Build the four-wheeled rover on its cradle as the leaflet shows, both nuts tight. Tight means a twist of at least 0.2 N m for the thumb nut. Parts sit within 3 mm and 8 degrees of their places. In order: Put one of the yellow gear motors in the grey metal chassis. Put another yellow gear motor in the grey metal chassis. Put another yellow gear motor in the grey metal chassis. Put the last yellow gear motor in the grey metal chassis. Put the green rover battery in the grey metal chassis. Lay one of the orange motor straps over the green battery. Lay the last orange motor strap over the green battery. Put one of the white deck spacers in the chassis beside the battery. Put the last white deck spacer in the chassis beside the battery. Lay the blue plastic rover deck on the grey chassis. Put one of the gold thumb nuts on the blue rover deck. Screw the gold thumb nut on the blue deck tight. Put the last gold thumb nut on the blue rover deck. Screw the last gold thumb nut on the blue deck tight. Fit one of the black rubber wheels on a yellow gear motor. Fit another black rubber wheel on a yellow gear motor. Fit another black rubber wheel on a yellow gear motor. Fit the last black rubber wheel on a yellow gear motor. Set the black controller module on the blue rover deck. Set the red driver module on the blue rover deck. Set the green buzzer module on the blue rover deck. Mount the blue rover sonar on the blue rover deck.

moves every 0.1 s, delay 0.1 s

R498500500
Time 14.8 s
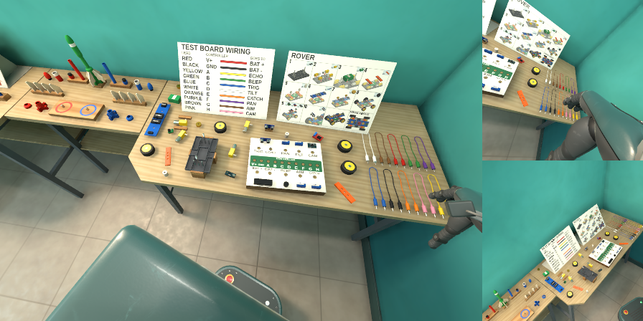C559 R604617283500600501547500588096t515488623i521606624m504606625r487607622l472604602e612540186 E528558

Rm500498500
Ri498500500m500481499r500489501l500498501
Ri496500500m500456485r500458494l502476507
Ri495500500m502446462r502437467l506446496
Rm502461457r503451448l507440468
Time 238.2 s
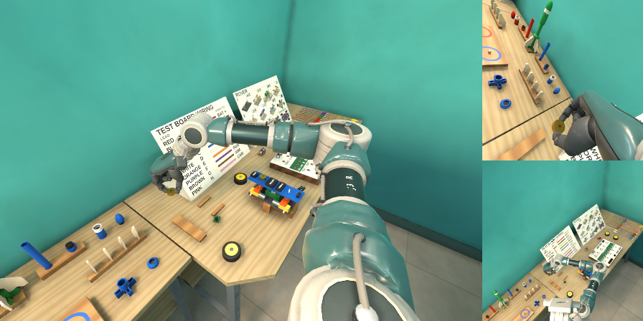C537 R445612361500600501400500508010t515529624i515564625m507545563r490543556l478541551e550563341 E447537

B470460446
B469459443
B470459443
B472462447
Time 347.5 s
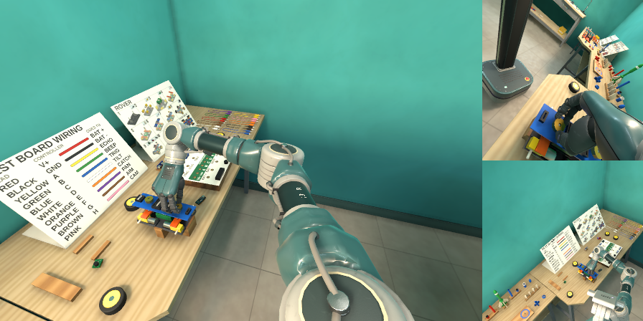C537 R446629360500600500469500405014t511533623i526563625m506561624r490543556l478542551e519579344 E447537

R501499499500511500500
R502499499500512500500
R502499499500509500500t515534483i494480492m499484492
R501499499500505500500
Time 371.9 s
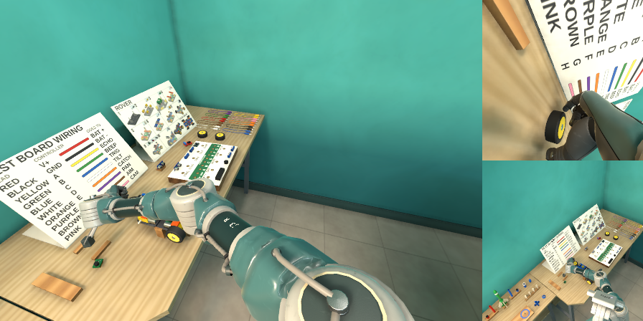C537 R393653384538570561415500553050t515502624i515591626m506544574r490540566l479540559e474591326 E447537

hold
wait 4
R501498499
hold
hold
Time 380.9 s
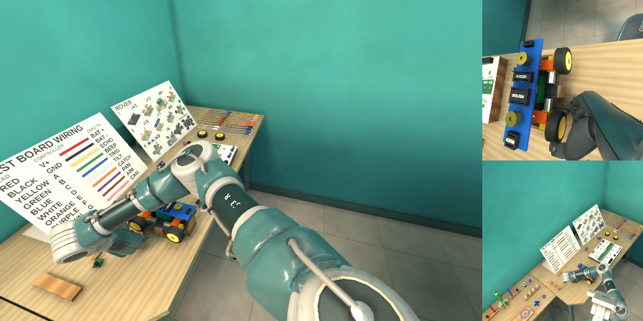C537 R413644352473547584568571482034t514513624i514579625m506545563r490543556l478542551e477572334 E447537

hold
Rt501524496i503478496
Rt500511499i501490499
Rt500499500i500501500
Rt500499500
Rt500499500i500501500
Rt500498500i500501500
Rt500496500i500503500
Rt501492500i501509500m500499505r500498504l501498502
Rt500492500i501509500m500498507r500499503l500499503
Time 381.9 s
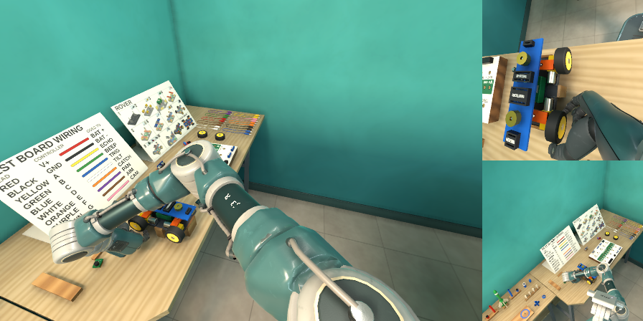C537 R413644352473547584568571482039t514509624i514583625m506545563r490543556l478542551e477572334 E447537

Rt500495500m500499508r500498506l500498506
Rt500498500m500500506r500500504
Rm500501504r500500504l500500503
Rr500500502l501500502
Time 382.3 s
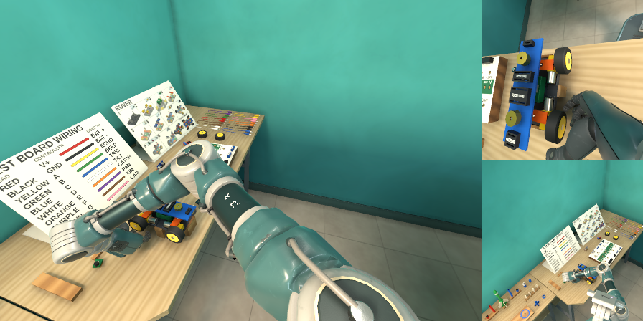C537 R413644352473547584568571482050t515502624i515591625m506543572r490541562l478539557e477572334 E447537

R501500499501500500500m500500501r500500502
R502500499
R502500499501500500500r500500502l500500501
Rr500499501
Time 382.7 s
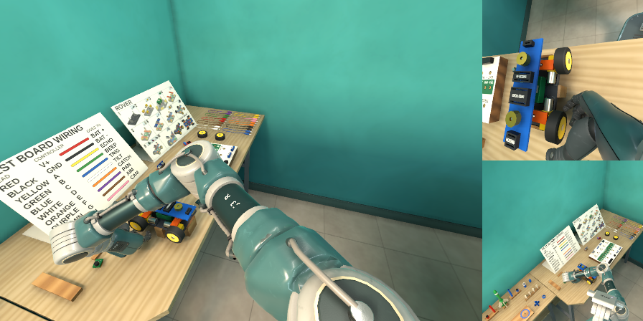C537 R413644352473546585568571483051t515502624i515591625m506543574r490541565l479539559e477572334 E447537

R501498495r500499501
R501497490
R501490478500498500500
R502481466500496500500
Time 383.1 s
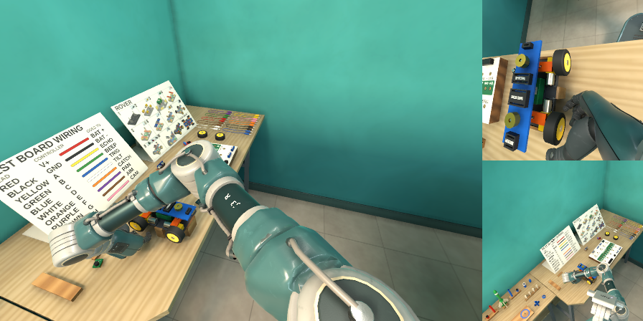C537 R414644351473546585568572483051t515502624i515591625m506543574r490540566l479539559e477572334 E447537

R503466470500495500500
R503452485499494500500
R501444501499497500500
R499446510499502500500
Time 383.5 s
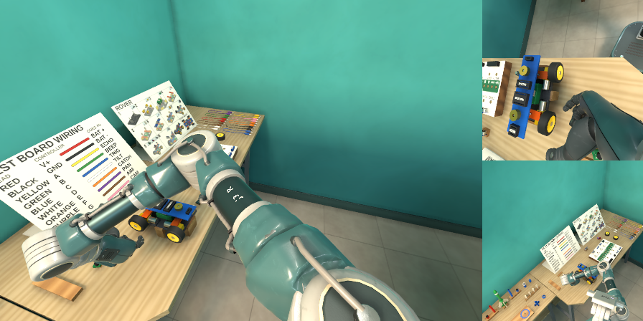C537 R414630340466546582569572488051t515502624i515591625m506543574r490540566l479539559e478565336 E447537

R498458512499505500500e503478501
R498472509500505500500
R499485505
hold
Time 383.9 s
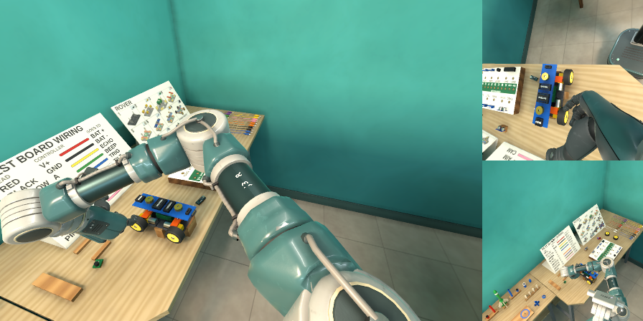C537 R414613345470547583568572484051t515502624i515591625m506543574r490540566l479539559e481556337 E447537

hold
hold
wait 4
R500500499 B500499500
B502494502
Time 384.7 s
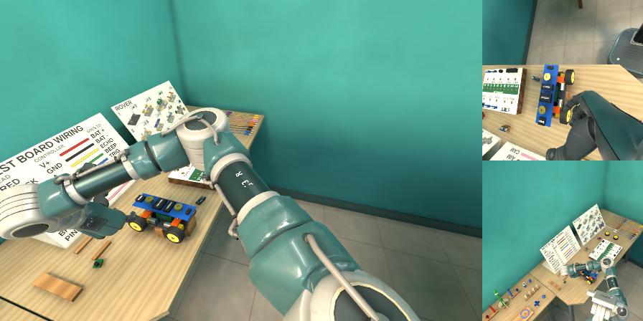C537 R414611345470547583568572484051t515502624i515591625m506543574r490540566l479539559e481555336 E447537

B506486505
B510477509
B513468511
B516461514
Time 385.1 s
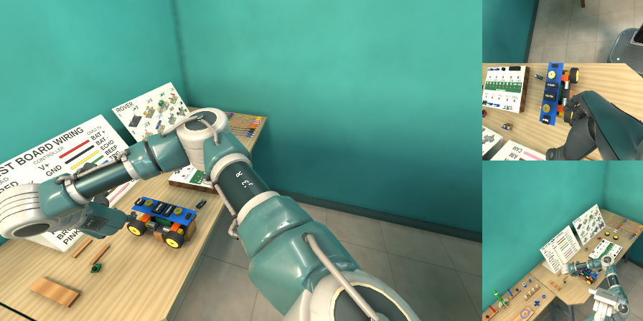C537 R414612346470547583568572484051t515502624i515591625m506543574r490540566l479539559e481556336 E447537

B518456516
B520452518
B521449519
B522448519
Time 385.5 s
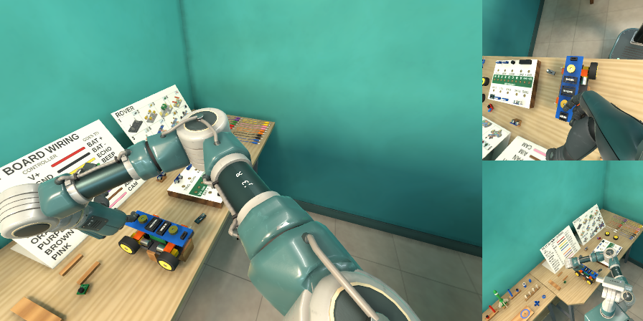C537 R414612346470547583568572484051t515502624i515591625m506543574r490540566l479539559e481556334 E447537

B521448519
B521450518
B519454517
B517459515
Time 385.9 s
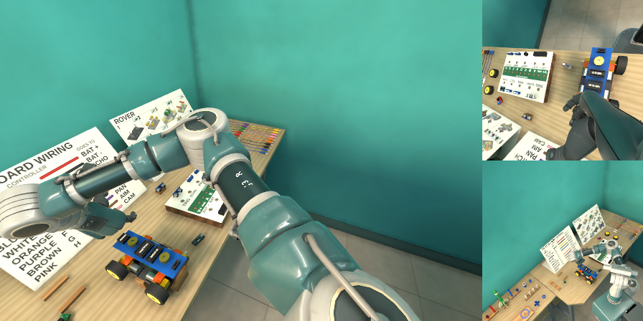C537 R414612345470547583568572484051t515502624i515591625m506543574r490540566l479539559e480555334 E447537

B515464514
B512471511
B508479508
B504489504
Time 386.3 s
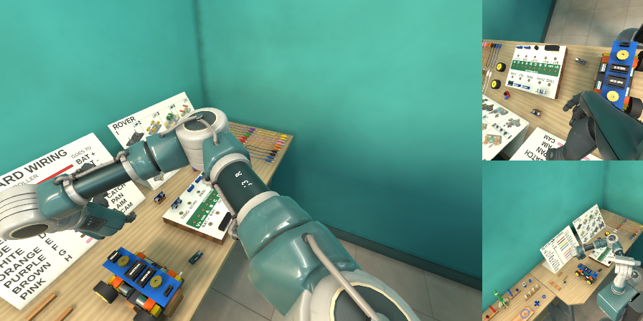C537 R414612345470547583568572484051t515502624i515591625m506543574r490540566l479539559e480555334 E447537

B502495502
B501494502
B503487505
B505477508
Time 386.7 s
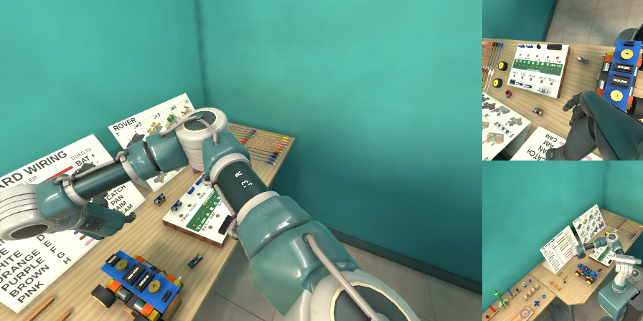C537 R414611345470547583568572484051t515502624i515591625m506543574r490540566l479539559e481555337 E447537

B507468511
B508461514
B509456516
B510453518
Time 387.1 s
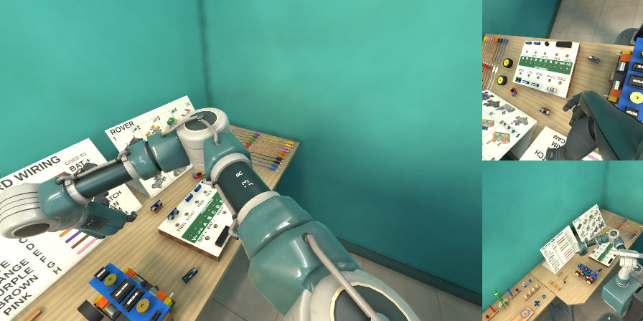C537 R414612346470547583568572484051t515502624i515591625m506543574r490540566l479539559e481556335 E447537

B511450519
B511448519
B511447519
B511448519
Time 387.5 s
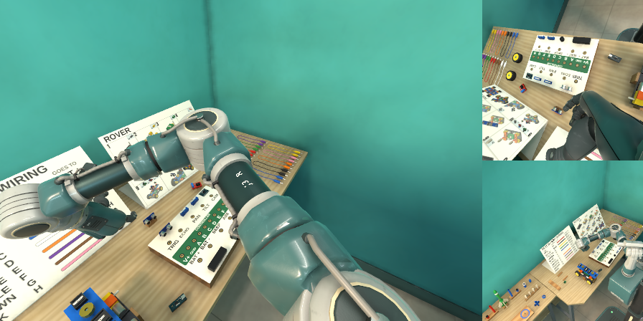C537 R414612346470547583568572484051t515502624i515591625m506543574r490540566l479539559e480555334 E447537

B511451519
B510455517
B509460515
B508465513
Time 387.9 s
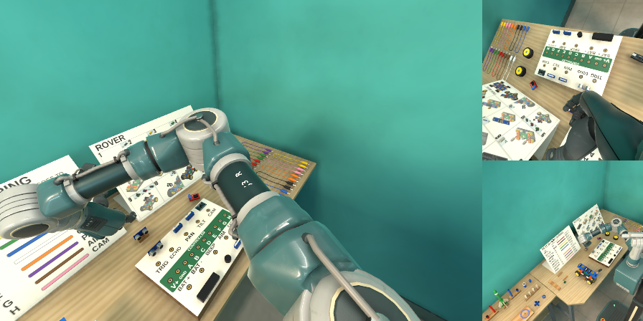C537 R414612345470547583568572484051t515502624i515591625m506543574r490540566l479539559e480555334 E447537

B506472510
B504481507
B502489504
hold
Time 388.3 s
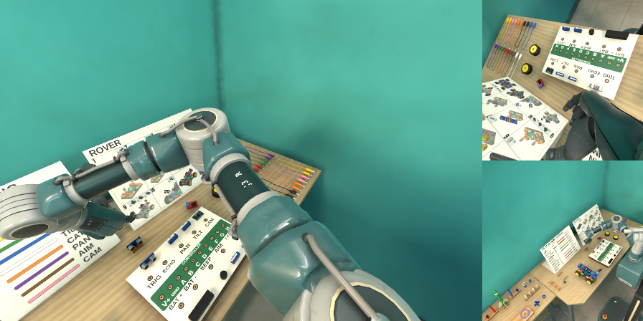C537 R413612345470547583568572484051t515502624i515591625m506543574r490540566l479539559e480555335 E447537

hold
hold
hold
hold
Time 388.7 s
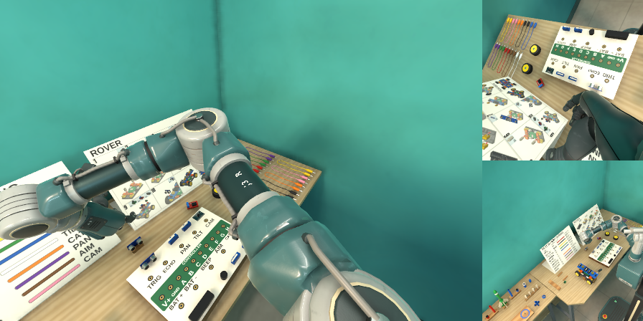C537 R414611345470547583568572484051t515502624i515591625m506543574r490540566l479539559e481555337 E447537

E505502
R500499498 E525511
E557524
E591537
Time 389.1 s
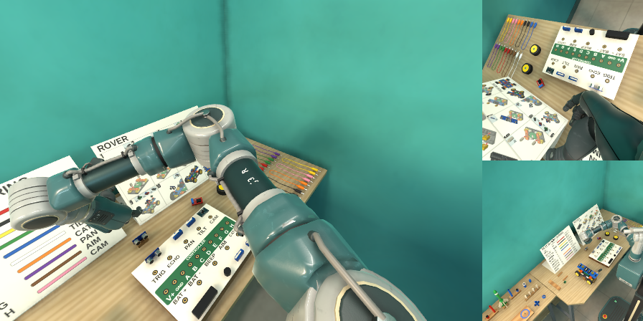C538 R420611349475547585567572480051t515502624i515591625m506543574r490540566l479539559e486555337 E450538

E615547
E623550
E614546
E587535
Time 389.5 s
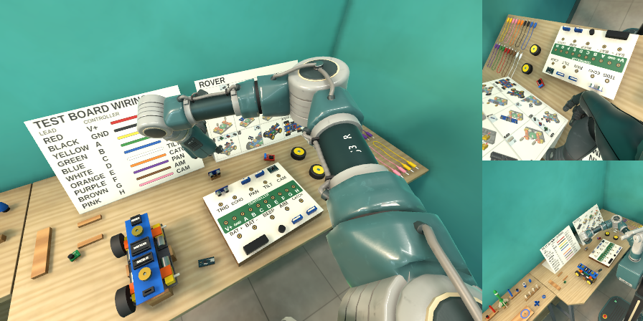C549 R483607373516547587551572452051t515502624i515591625m506543574r490540566l479539559e537551332 E477549

E552521
hold
hold
hold
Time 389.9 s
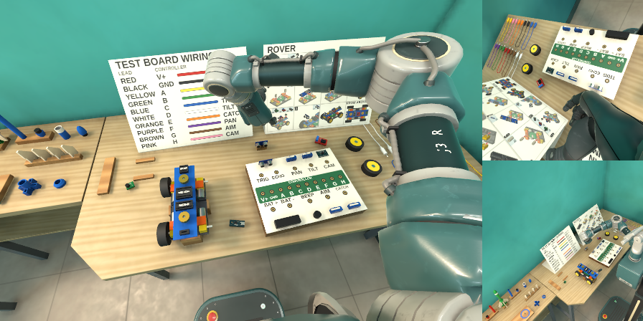C555 R517605373536547581538572442051t515502624i515591625m506543574r490540566l479539559e560549321 E490554

hold
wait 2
R511497493498498499500
R524496487496495497500
R540502479493493495500
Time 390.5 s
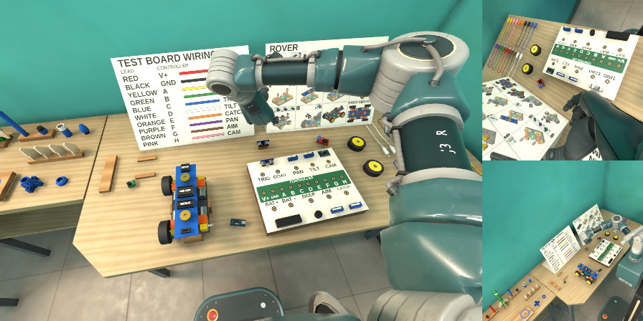C555 R520605372535548580539571441051t515502624i515591625m506543574r490540566l479539559e562549320 E490554

R549509474490490493500
R554514472489489492500
R554517473488488491500
R553519473488487490500
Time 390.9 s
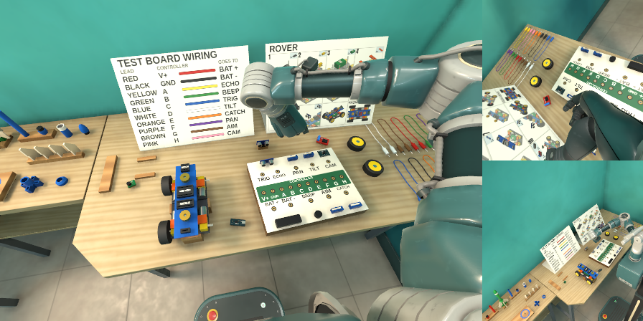C555 R539608363529555578553559439051t515502624i515591625m506543574r490540566l479539559e580548312 E490554

R552519473488487489500e538502469
R552520474489487488500e533502469
R552520475489487487500
R553522475490487487500
